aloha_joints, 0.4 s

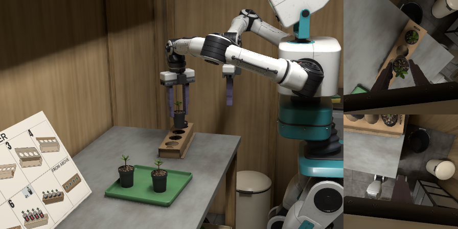R joints 116 29 -102 120 -69 80 -94, 339 -80 137, 0 0 -100, 1 -100 0, 0. L joints 112 16 -111 77 114 -83 7, 518 80 134, -1 1 -100, -74 -67 0, 51. Torso joints 344. Base. Camera 97 1765 681, 24 -92 -30, -97 -25 -3
[1.957, 0.287, -1.932, 1.338, 1.997, -1.443, 0.115, 0.40, 2.033, 0.509, -1.777, 2.097, -1.209, 1.398, -1.640, 0.00, 0.344, 0.000, 0.000, 0.000]

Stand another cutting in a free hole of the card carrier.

[1.899, 0.209, -1.925, 1.263, 1.969, -1.415, 0.127, 0.38, 2.033, 0.511, -1.777, 2.099, -1.210, 1.397, -1.640, 0.00, 0.344, 0.000, 0.000, 0.000]
